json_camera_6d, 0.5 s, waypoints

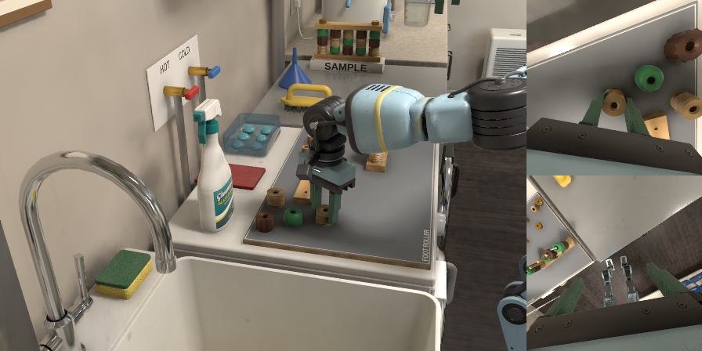R 483 -448 1480, 3 88 48, 60 -40 69, 110. L 126 75 1150, 3 88 48, -67 -34 66, 35. Base. Camera 1509, -3 -88 -48
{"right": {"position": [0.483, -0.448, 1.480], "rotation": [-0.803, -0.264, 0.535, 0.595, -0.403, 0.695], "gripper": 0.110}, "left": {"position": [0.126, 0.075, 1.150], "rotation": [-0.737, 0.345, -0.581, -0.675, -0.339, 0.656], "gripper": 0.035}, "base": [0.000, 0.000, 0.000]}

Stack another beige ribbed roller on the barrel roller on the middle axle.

{"right": {"position": [0.484, -0.448, 1.480], "rotation": [-0.803, -0.264, 0.535, 0.596, -0.403, 0.695], "gripper": 0.110}, "left": {"position": [0.158, -0.003, 1.169], "rotation": [-0.737, 0.345, -0.581, -0.675, -0.339, 0.655], "gripper": 0.027}, "base": [0.000, 0.000, 0.000]}
